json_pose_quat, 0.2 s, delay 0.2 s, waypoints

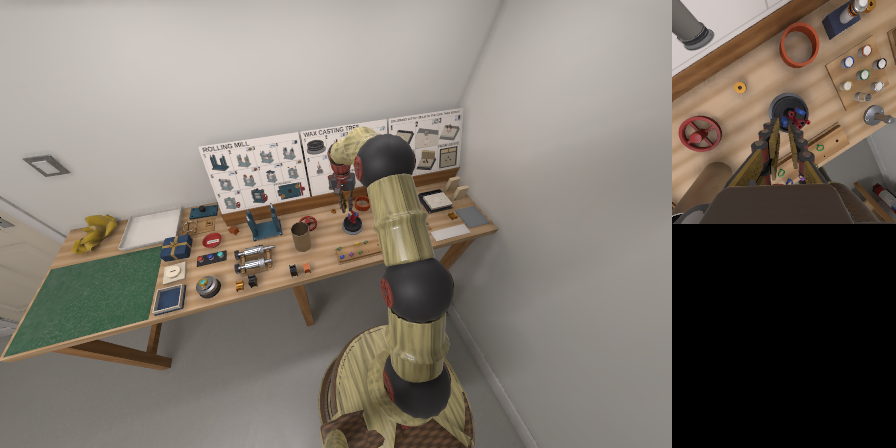R 694 -89 138, -8 -13 -99, -50 -85 15, 14. Camera 53 168 890, 59 -19 -79, -30 -95 0
{"arm": {"position": [0.694, -0.089, 0.138], "rotation": [0.071, 0.962, -0.264, -0.019], "gripper": 0.014}}

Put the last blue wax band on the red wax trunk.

{"arm": {"position": [0.663, -0.073, 0.153], "rotation": [0.066, 0.989, -0.130, -0.018], "gripper": 0.023}}
